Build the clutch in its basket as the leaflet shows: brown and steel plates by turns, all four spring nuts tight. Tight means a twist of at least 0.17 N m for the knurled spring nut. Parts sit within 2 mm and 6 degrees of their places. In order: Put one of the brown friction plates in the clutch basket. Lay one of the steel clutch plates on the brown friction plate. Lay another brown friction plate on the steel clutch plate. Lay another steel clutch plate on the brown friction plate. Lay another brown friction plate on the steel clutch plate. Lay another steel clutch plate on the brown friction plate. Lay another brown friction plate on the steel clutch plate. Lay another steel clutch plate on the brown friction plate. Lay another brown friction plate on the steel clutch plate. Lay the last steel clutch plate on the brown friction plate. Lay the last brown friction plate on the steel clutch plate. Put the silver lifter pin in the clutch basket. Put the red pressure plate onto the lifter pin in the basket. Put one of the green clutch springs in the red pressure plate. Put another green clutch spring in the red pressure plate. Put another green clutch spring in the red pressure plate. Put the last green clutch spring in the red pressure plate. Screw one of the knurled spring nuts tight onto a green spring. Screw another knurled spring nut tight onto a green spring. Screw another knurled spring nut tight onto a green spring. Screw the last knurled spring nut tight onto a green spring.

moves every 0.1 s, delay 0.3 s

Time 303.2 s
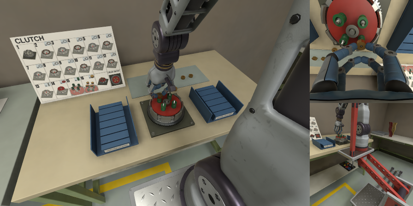C549 R509599355492597522406500466018t519483647i518517646m482505642r482494642e538467283 E481549

R504500498499546500500
R504500497500550500500t500521490i500474487m500486492r500515492
R504499496500555500500
R503499495500560500500t500522490m500485492
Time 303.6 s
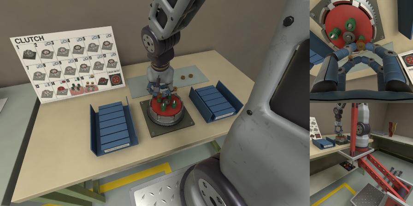C549 R511599355506597522404500528018t519483647i518516646m482505642r482494642e535468284 E481549

R502500494500563500500i500473487
R501499493500564500500
R500499493500564500500
R498499493499564501500
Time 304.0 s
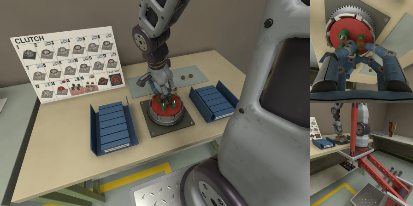C549 R514599353520597511451500587018t518483647i518516646m482505642r482494642e532469289 E481549

R496500494500564501500
R495500495500564501500
R493499496500564500500t500521491i500474488m500486493r500514493
R492499497499564501500
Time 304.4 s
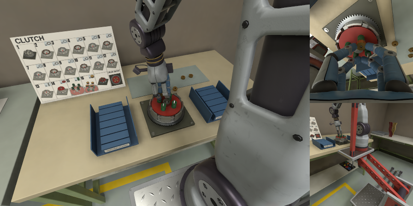C549 R514599350522597494526500597018t518483647i518517646m482504642r482494642e531471294 E481549

R492500499500563501500
R492500500500563501500t501519492i499474488m500488494r500513494
R492499502500564500500t501518492i499475489m500489494r500512494
R493499503500564501500t501517493i499476490m500490495r500511495
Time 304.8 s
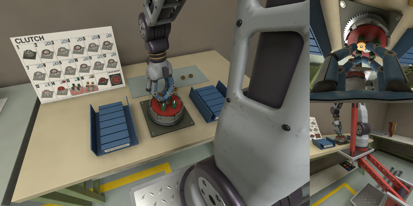C549 R511599347507597478595500531018t518484647i518518647m482505642r482494642e532472298 E481549

R494500505500563501500t501516493i499477490m500491495r500510495
R495499506500562501500t500513495i499481493m500493497r500508497
R496500506500555500500t500505498i500493498m500497499r500503499
R498500505500543500500t499500500i500500501m500499500r500499500
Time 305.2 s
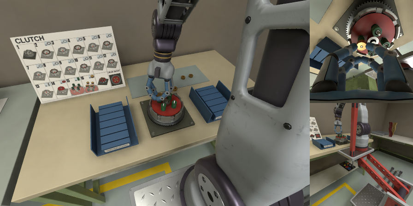C549 R508599347488597481585500447018t518484647i518518647m482505642r482494643e536470295 E481549

R500499502500513500500t500499500i500501500m500501500
R501498498500482500500
R503497496500457500500t500500499i500500499m500501499r500500499
R504497495500444500500t500498500i500502500m500502500r500498500
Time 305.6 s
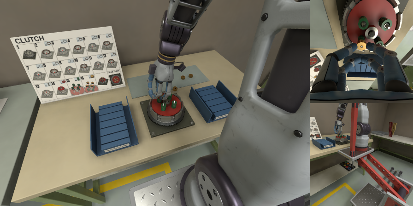C549 R506599350478597493532500405021t518483647i518519648m482505643r482492643e538469292 E481549

R505498495500438500500t500496499i500503499m500503500r500497500
R506499496500437500500t500497500i500502500m500504501r500496501
R507500498500437500500t500499500i500500499m500508503r500493502
R507500499500437500500m500509503r500492503
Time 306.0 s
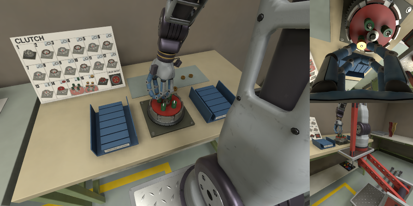C549 R508598348486597482580500441024t518481647i518521647m482507642r482491643e536470295 E481549

R506500501500437500500i500498500m500509503r500493503
R506500503500437500500i500499500r500495502
R506500504500437500500m500504501
R505500505500437500500r500498500
